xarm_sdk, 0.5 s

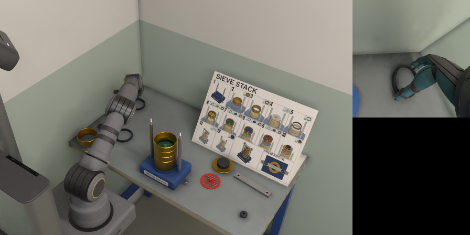R 631 259 15, 0 0 -100, 87 50 0, 70, tips 13 -8 104, 18 74 105, 3 76 105. Base. Camera -506 -713 1207, 63 42 -65, 56 -83 1
arm.set_servo_cartesian([630.9, 258.6, 15.0, -179.8, -0.1, 119.8])
arm.set_gripper_position(739)
arm.move_thumb(12.8, -7.7, 104.1)
arm.move_index(18.2, 74.4, 105.3)
arm.move_middle(3.0, 75.5, 105.3)
base.move(0.0, 0.0, 0.0)

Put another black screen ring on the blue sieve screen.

arm.set_servo_cartesian([583.6, 263.1, 54.8, -179.9, -0.1, 129.0])
arm.set_gripper_position(581)
arm.move_thumb(14.2, 17.0, 106.9)
arm.move_index(16.8, 57.2, 103.7)
arm.move_middle(3.1, 69.1, 105.0)
base.move(-0.1, -0.1, 0.0)
